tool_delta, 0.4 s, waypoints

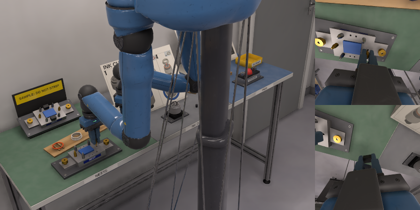R -179 851 1386, 0 100 0, 37 0 93, 25. L -311 896 1286, 0 100 0, 78 0 63, 10. Base. Camera 968, -2 50 87, 100 5 0

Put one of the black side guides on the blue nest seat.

R500500500500500500475 L499501508500500500490 B500500500
